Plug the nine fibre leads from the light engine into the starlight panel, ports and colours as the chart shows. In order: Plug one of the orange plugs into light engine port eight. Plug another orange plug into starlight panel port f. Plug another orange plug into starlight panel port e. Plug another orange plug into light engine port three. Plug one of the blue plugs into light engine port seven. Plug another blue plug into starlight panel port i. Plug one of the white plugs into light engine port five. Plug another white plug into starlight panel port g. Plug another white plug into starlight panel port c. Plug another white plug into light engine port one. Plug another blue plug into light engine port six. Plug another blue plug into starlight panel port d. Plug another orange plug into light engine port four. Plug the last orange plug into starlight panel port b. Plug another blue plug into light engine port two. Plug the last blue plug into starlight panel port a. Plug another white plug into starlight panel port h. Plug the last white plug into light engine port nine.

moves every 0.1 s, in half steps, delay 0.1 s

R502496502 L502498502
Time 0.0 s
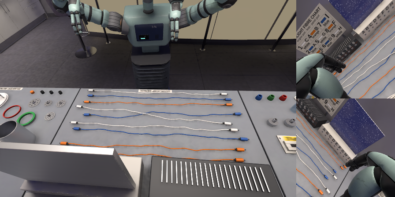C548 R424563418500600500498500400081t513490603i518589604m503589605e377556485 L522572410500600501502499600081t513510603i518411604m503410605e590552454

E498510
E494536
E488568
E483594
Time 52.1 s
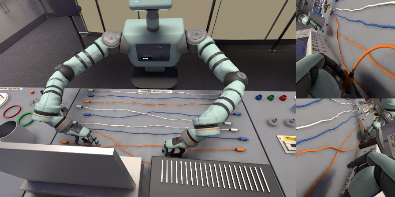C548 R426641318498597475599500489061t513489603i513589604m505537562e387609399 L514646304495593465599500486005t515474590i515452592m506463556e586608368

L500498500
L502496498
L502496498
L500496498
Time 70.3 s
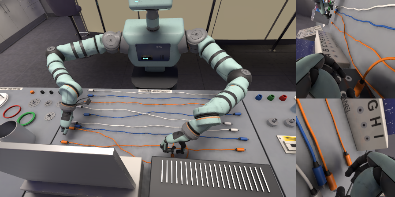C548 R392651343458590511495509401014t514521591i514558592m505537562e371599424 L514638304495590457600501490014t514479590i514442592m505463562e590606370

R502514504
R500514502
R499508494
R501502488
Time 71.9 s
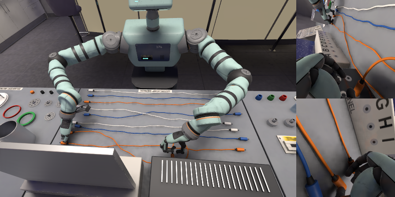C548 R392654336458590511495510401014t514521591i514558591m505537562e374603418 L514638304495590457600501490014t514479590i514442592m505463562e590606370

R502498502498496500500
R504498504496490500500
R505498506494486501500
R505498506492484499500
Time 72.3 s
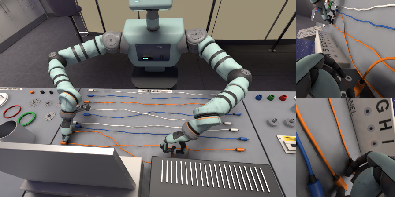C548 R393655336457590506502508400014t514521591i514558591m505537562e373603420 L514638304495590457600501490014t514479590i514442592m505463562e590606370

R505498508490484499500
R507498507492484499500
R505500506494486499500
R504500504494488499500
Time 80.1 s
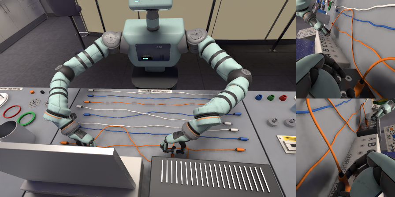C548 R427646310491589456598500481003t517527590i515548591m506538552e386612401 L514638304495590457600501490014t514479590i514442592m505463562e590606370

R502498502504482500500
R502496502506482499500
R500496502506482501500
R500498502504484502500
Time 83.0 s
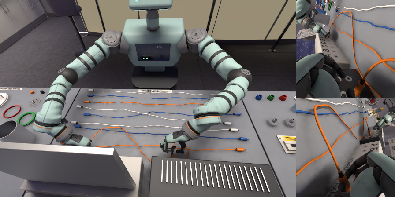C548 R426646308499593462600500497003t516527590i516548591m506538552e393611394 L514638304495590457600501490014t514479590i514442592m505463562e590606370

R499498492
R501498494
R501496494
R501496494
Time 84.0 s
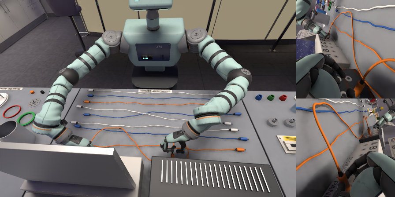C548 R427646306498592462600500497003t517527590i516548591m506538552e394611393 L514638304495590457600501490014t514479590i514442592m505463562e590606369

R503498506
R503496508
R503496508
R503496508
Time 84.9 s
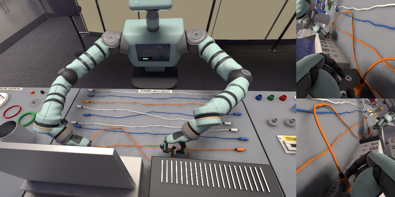C548 R427646307499593462600500497003t514527590i516548592m506538552e392611394 L514639304495590457600501490014t514479590i514442592m505463562e590606370

R502496504
hold
hold
hold
R502496504
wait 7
R503494506t501511495i502488493 L509496505498496498500
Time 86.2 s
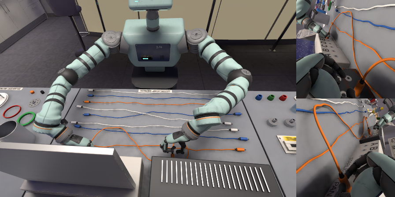C548 R427646307499593462600500497003t514527590i516548592m506538552e393611394 L514638304495590457600501490014t514479590i514442592m505463562e590606370

Rt501504498i501495497 L515496507498490500500t500497499i500503499m500500499
R501492506t500499500i499500500 L519496508500488500500t500499500i500501500m501500500
R501490508t500499500i500501500 L523496510500488500500t500496499i500504499m500500499
R503486508t500498500i500502500 L523494510500486500500t500500501i500500501m500500501
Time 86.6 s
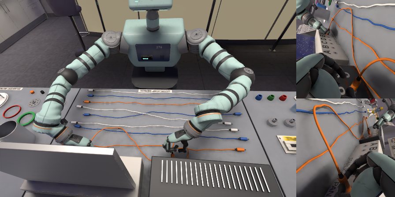C548 R427645308498593462600500497005t515526591i515549592m506538552e392611394 L518638305499590456600500499012t514478590i514444591m505463562e595605371

R503482508500502500500i500502499 L525494508500484500500i500499500
R501478510500504500500t500495500i499506500m500500501 L529496507500482500500
R499476512500504500500t500496500i499507500m500499505 L529496507502480500500t500501500i500499500
R501478512500506500500t500498500m500498506 L529496509502480500500
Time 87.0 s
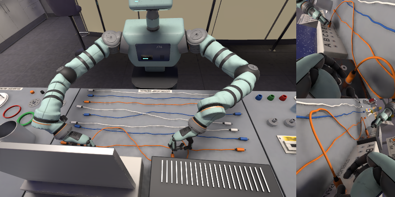C548 R427641309497593462600500494011t514522590i515554592m506538554e390609396 L524638307505590457599500513012t514478591i514443591m505464563e600603374

R501482512500508500500m500498506 L529496511500480500500
R497484514500510500500m500500505 L527496509500482500500
R496488517500512500500m500500504 L527494507500482500500
R494490519500516500500m500501503 L527494507500480500500
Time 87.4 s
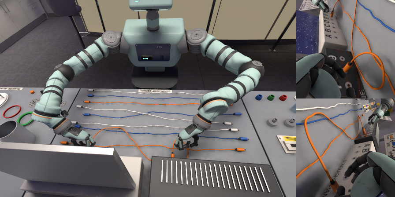C548 R426639312494593463599501487012t514522590i515557592m506536561e387607399 L530638308512590459596500527012t514478591i514443592m505463563e605601377

R492490521498518500500 L525494510500482500500
R488490523498522500500 L525494510500482500500
R484492526500526500500 L525496510500482500500
R483492526500530500500 L525496510500480500500
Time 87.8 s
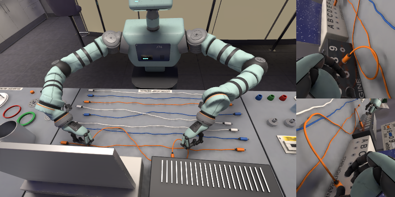C548 R423637317487592463595501470012t514522590i515557592m506537562e381605406 L536637310517590461591500541012t514478591i514443592m505463563e608600380

R481492526500532500500 L525496510500480500500
R478492524500532500500 L527496509500482498500
R476494523500534500500 L527496509500482498500
R476496521498536502500 L527496507500480500500
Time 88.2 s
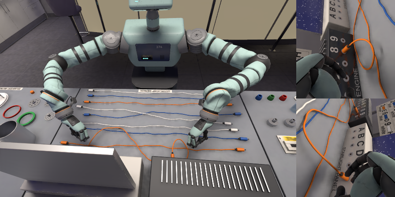C548 R418636322478592468584501446012t514522590i515557592m506537562e376601413 L542637312524590463584500554012t514478591i514443592m505463563e611598383

R476496519498536502500 L527498507502480500500
R476496517500534500500 L531496507502478500500
R475496511500532500500 L533496505500478500500
R477496506500530502500 L534496503500478500500
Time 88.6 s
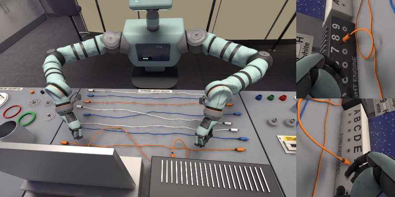C548 R412636325470592474567501426012t514522590i515557592m506537562e374598417 L549637313529590468574500567012t514478591i514443592m505463563e614596385

R478496504500530502500 L536496500500476500500
R480500502498528500500 L536500500500476500500
R480502502498526500500 L538504500500476500500
R478504502500526502500 L540504500500476498500
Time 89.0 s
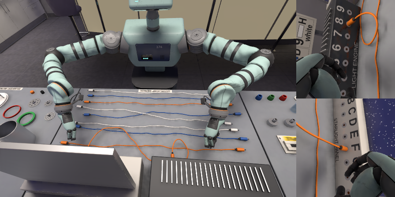C548 R406637325464591481549501413012t514522590i515557592m506537562e374597418 L557637313534591474560500580012t514478591i514443592m505463563e616595387

R480506502500526502500 L542506500500474498500
R480508502498526500500 L542508498500474500500
R480510502498526500500 L542508498500476500500
R480510502500524502500 L542508500500476500500
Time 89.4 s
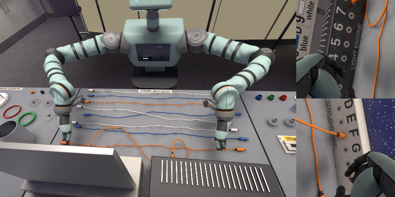C548 R402639325461591488530500405012t514522590i515557592m506537562e374598417 L567640312538591482544500590012t514478591i514443592m505463563e617595389

R482510502500522502500 L542510500500476500500
R482512502500522502500 L540510500500478498500
R480512502500520502500 L538510500500478498500
R482510502498520500500 L538510500500478500500
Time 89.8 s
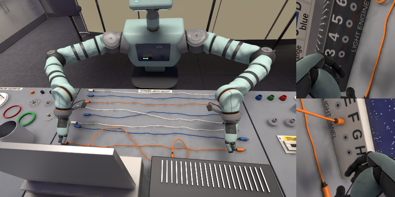C548 R397642326459591495514501401012t514522590i515557592m506537562e375599415 L576643312541590489527499596012t514478591i514443592m505463563e619596391

R484510502498520500500 L538510500500480500500
R484510502500518500500 L536510500500482500500
R486510501500516502500 L534512501500482500500
R488508501498514502500 L532510501500482500500
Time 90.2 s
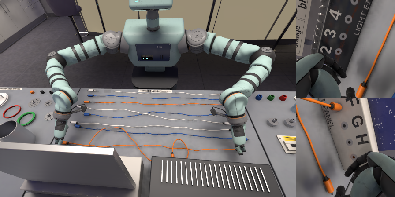C548 R393645326458591501500500400012t514522590i515557592m506537562e375601414 L584646312542591496512499599012t514478591i514443592m505463563e620596392

R488506501498512500500 L526506501500484498500
R492504503500508500500 L514502501
L504498502
R500496502
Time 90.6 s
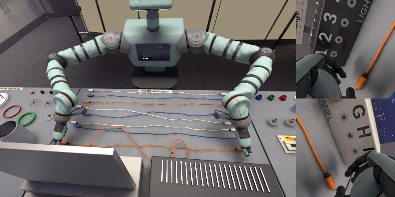C548 R392647326458591503494500400012t514522590i515557592m506537562e376602413 L588647312543590499505499600012t514478591i514443592m505463563e620597392

hold
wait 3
R498498502 L498498500e495496494
hold
hold
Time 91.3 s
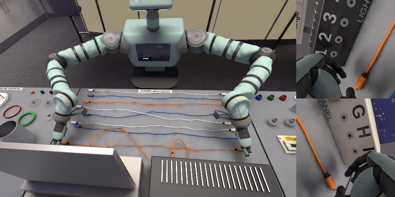C548 R392647326458591503494500400012t514522590i515557592m506537562e376602413 L588647311543590498505499600012t514478591i514443592m505463563e619596392

hold
R500504502500504500500 L498502502498500502500
R498510500500506500500 L496510500
R498516498500506500500 L496516498500502500500
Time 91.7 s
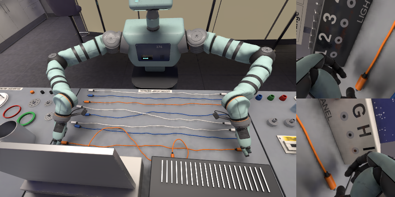C548 R391648326458591504492500400012t514522590i515557592m506537562e376603413 L587648311542591498505500600012t514478591i514443592m505463563e619597392

R498518500498506500500 L498518498500502500500
R498520502e503506494 L498518500
R500520502 L498518502
R500516502500500500500 L498516504
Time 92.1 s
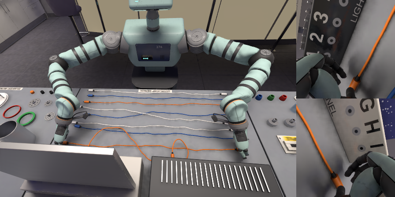C548 R391653325458591504489499401012t514522590i515557592m506537562e377604412 L587653311542591498506500600012t514478591i514443592m505463563e619599391

R500512502 L498512502
R500506502
L500498502
hold
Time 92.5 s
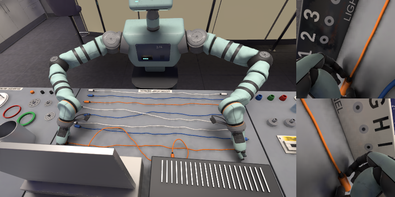C548 R391655325458591504489499401012t514522590i515557592m506537562e377605412 L586655311542591498506500600012t514478591i514443592m505463563e619600391

hold
Rt500503500i500497500 Lt500497500i500503500
Rt500505500i500495500 Lt500495500i500505500
hold
Ri500495500 Li501505500
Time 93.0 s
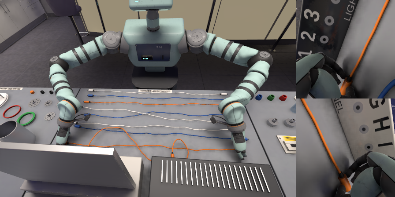C548 R391655325458591504489499401007t514525590i515553591m506537562e377605412 L586655311542591498506500600007t514474591i515446592m505464563e619600391

Ri500495500 Li501505500
Rt500501500 Li501505500
R498498502t500498500i500499500 L500498502t500503500i500501500
Rt501502498i501497498m500500499 Lt501498498i500503498m500500499
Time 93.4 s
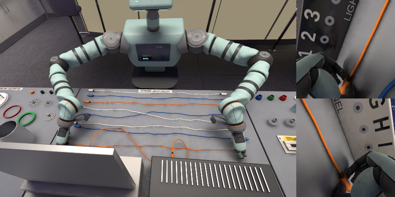C548 R391655325458591504489500401005t514526591i515550592m506537562e377605412 L586655311542591497506500600005t514474591i515450592m505464563e619600391

Rt501507496i501494496m500500497 Lt501493496i501506496m500500497
Rt501510495i502492495 Lt502489495i502509495
Rt501507497i501494497m500500497 Lt501491496m500500497
Rt500504499i500495499m500500497 L500498502t501494498i501507497m500500497
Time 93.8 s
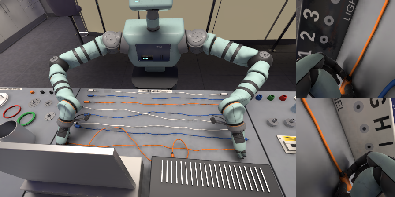C548 R391656325458591504489500401003t515528589i516549590m506537559e377605412 L586656311542591498506500600003t515473589i516451591m505463560e619600391

Rt500502500i500496499 Lt501497499i500504498
Rm500500497 Lm500500497
R500498502 Li500504499
Rt501505499i501495499m500500498 L500500502t500496499m500500497
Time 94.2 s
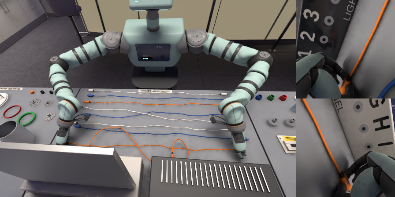C548 R391656325458591504489500401004t515527590i515549591m506537556e377605412 L586656311542591497506500600003t515473590i516451591m505463556e619600391

R500500502m500500498
L500498502t500495498i501505498m500500498
R502500502t501506498i501494498m500501498 Lt501493497i501506497m500499498
R500498502t500507497i501493497 Lt501492497i501507497
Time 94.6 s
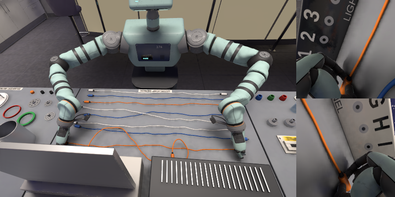C548 R391655325458591504489499401003t515527590i516549592m506537554e377605412 L586656311542591497506500600003t515473590i515451591m505463554e619600391

Rt500508496i501492496 Lt501491496i501508496
Rt501509496 Li502509496
Rt501506498i501495498 Lt501490496i502509495
Rt501504499i501496498m500500499 Lt501489496i502510495
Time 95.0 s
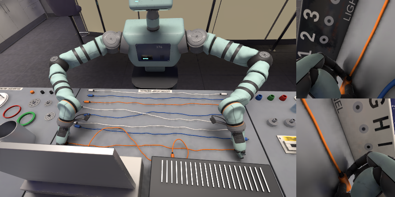C548 R391655325458591504489500401003t515527590i515549592m506538553e377605412 L586656311542591497506500600003t515473590i516452591m505462553e619600391

hold
hold
R503488508t500506497i501494497 L501488508
R503478514t500508496i501493496 L501476514
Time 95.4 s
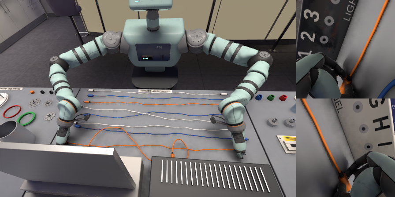C548 R391655326458591504489500401004t515527590i516549592m506538552e377605412 L586655311542591498506500600003t514472590i516451591m505462553e619600391

R502470520t500505498i500495498 L502470522t501493497i501508496
R505468526i501495498 L501470528t501496499i501505498m500500499
R503470534t501504499 L501470534500502502500
R504472540500498500500 L502472542t501496498
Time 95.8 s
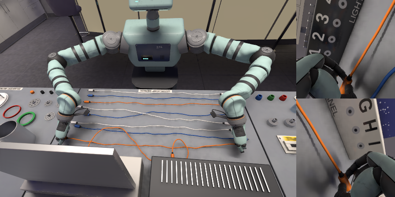C548 R392649331458591504489499401004t515527590i515549592m506538552e374600416 L587649317542591497507500600003t515473591i516451592m505462552e622596395

R505474550500496500500t501505498 L503476552500504500500t501494497i501506497
R506476558502496500500t501506497i501494496 L504476556500504500500t501493497i501507496
R510478559502496500500t500507497i501493496 L506478558500506500500t501492496i501508495
R512480557502494500500t501508496i502492495 L506480558502506500500t501491496i501509495
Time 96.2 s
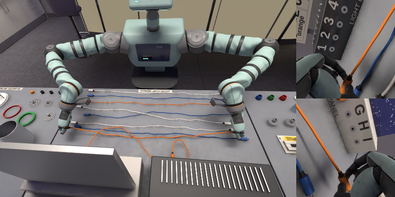C548 R393644343457590503492499400003t515527590i515549591m506538552e371594425 L587644329542591495511501599003t515473590i516451592m505462552e627589404

R512480555502492498500t501509496i502491495 L504480556502508500500t501490495i501510494
R509482551500490498500t501510495i502490494 L501482552502508500500
R509486545500490500500t501510496 L499486548502510500500
R510486539502490500500 L498488544500510500500
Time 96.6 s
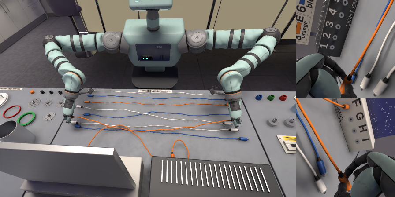C548 R395641354458591499500499400003t515528590i517548591m506538552e369586435 L587641340542591492518500598003t515472590i515451591m505462552e630583413

R510488535502490500500 L500490538500510500500
R507490531500490500500i500490495 L499492530502510500500t501492496i502509495
R504494520t501506498i499493497 L498494518t501493497i502508496
Rt501504499i499495498 Lt500496499i501505498
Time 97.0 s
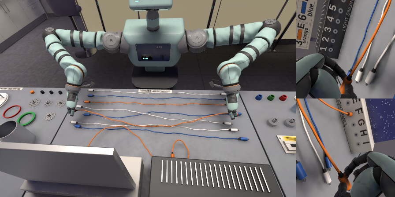C548 R397639360458590497506499400003t515528590i517549592m506538552e369581441 L587639346541591490524500597003t515472590i516451592m505462552e631578419

R500498502 L500498502
hold
hold
R504494502502494500500 L498492502500506502500
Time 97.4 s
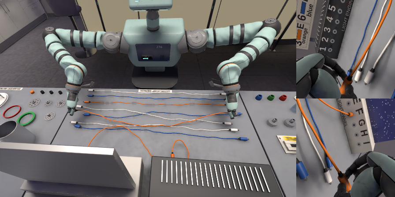C548 R397639360458591497506500400004t515527591i516549592m506538552e369581441 L587640346541591490524500597004t515473590i516451592m505462552e631578419

R508490499502488500500 L496488498500512502500
R512488497502486500500 L494488497500516500500
R514490495502484502500 L494488497500516500500
R513490493502482502500 L494488497500518502500
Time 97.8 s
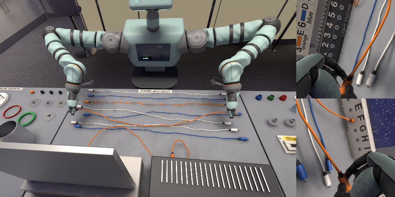C548 R399638359458590494516502401004t515527591i516549592m506538552e369580441 L585638345539591486534500594004t515473590i516451592m505462552e631577421

R515488492502480502500 L492488497500520502500
R517488492502480502500 L491490495500520500500
R519488492502480500500 L493490493500520500500
R519490490502478500500 L493490491500522502500
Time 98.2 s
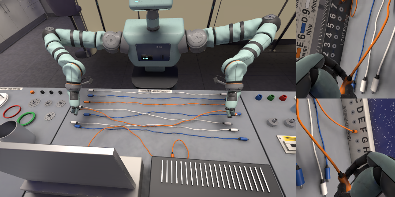C548 R403636356458590490531504405004t515527591i516549592m506538552e369581440 L584636344536591481548499587004t515473590i516451592m505462552e631575423

R519492488504476502500 L491490489500524502500
R521492486504476502500 L491490487500524500500
R520494484502476502500 L488492485500526500500
R522494482502474502500 L486492485500526502500
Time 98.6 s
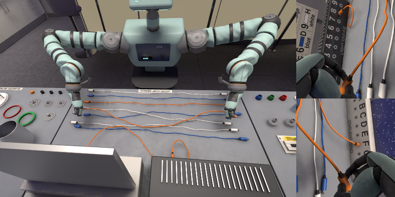C548 R408635352459590484549507413004t515527591i516549592m506538552e369583437 L581634340532591474564499576004t515473590i516451592m505462552e630576422

R524494479504474502500 L488492483500526502500t501495498i501506497
R526494477504474502500i501494497 L488494481500528502500i501505497
R526494475502474502500t501506497i501493496 L488494479500528502500i501506497
R526494475502472502500t501508497i501492495 L488496479500528500500t501494497i501507496
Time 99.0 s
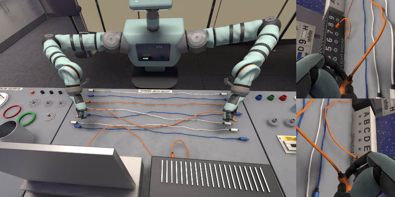C548 R413634347461590479565510425004t515527591i516549592m506538552e370587431 L578633335524592469579500561003t515473590i516451592m505462552e630578419

R526496477504472502500t501509496 L488498479500528500500t501493497i501508496
R526498477504474502500t501510496i502491494e510512463 L486496479500528500500t501491496i502509495
R526496475502474502500t501511495i502490494 L486496479500528500500t501490496
R527498473502472502500 L487498475500528500500t501489495i502510494
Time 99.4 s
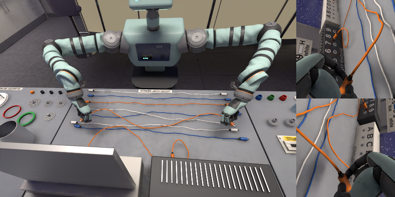C548 R419634341465590474579514441003t515527590i515548591m506538552e372590423 L575633330517592465590499543003t515473590i517452592m505462552e630581414

R529502471504470502500 L485502473502528500500
R531504467504470502500 L483504470502530500500
R532508463504470502500 L483508468500532502500i498510494
R532512463504472504500 L482510466500530502500e479530452
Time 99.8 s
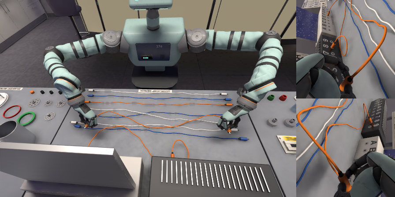C548 R427635333470591470591517461003t515528590i515548591m506538552e376596413 L571635323508593463598500521002t513472590i521453591m505462552e627588404

R533512465502472504500 L482512466500528500500
R530512463502474502500 L484512463498524500500t504491496i495510493
R524510463502478500500 L484510465498522500500
R519512468502482500500 L487512469500518500500
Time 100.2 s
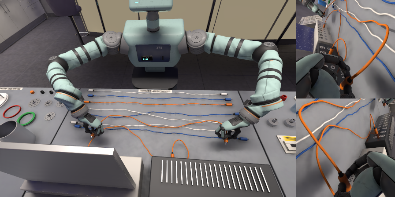C548 R434639324475591467596519481003t515528590i515548591m506538552e383601402 L568639314500593463600500501002t514472590i517452592m505462552e621595394

R515512468500486502500 L487510469500514500500t504490496i500510494
R511512469500488502500 L489512471500512500500
R507512471500492500500 L491512473500510500500
R505512473500494500500 L491512475498506500500
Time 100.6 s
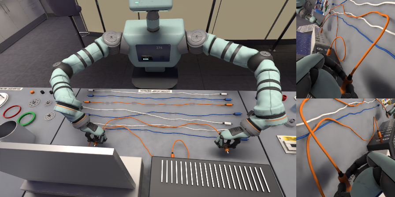C548 R436643316478591466597520490003t515528590i515548591m506538552e389605395 L565642307496593464600501490003t516473590i515452591m505462552e615600386

R504512476 L494512477498504498500
R502512478498496500500 L496512478t501491496i502508495
R498512480 L496510482500502500500t500492497i501507496
R499506490 L497506490t500493498i501506497
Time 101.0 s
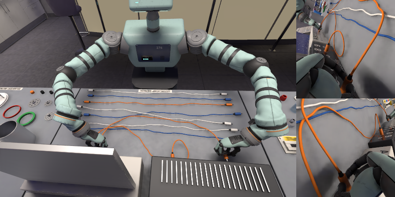C548 R437646310479591465598520493003t515528590i515548591m506538552e394607391 L564645301495593464599501488003t516473590i516452591m505462552e610603381

Rt501508497i502491495 Lt500496499i500505498
R498496502500500502500t501505498i501494496 Li501504498
Rt501504499i501495497
hold
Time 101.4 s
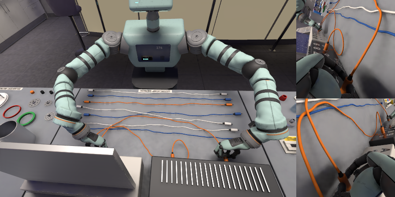C548 R437646310478591465598521493003t515527590i515549591m506538552e395607391 L564646301495593464599501488004t516473591i515452592m505462552e609603381

hold
Lt500494497i501506497
R500496504 L500496502500502500500t500493497i501507496
L500494500
